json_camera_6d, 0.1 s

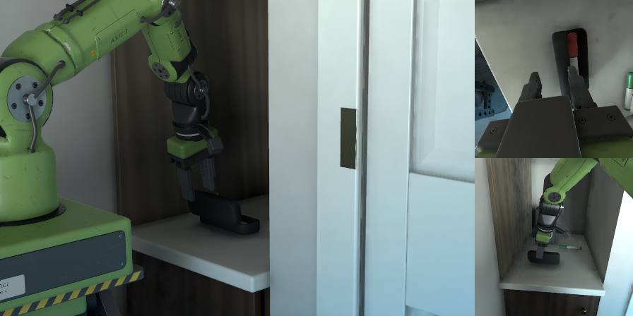R -77 61 1583, 8 87 48, 72 -38 58, 44. Camera 451, -1 -98 -19
{"arm": {"position": [-0.077, 0.061, 1.583], "rotation": [-0.691, -0.296, 0.659, 0.718, -0.384, 0.580], "gripper": 0.044}}

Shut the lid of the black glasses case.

{"arm": {"position": [-0.077, 0.068, 1.585], "rotation": [-0.691, -0.296, 0.659, 0.718, -0.384, 0.581], "gripper": 0.044}}
